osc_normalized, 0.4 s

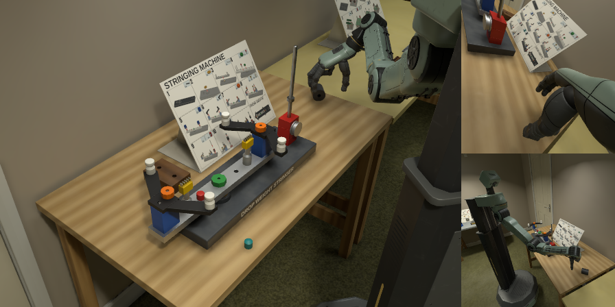R 721 -61 98, 1 0 -100, 18 98 0, 90, tips 19 2 149, 31 110 150, 8 110 150, -13 48 80. Base. Camera -678 579 895, 79 -16 -59, -19 -98 1

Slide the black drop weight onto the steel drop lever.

[-0.001, -0.004, -0.002, 0.003, 0.006, 0.000, -0.56, 0.000, 0.000, 0.000, 0.000, 0.000, 0.000, 0.000, 0.000, 0.000, 0.000, 0.000, 0.000, 0.456, 0.000, -0.002]
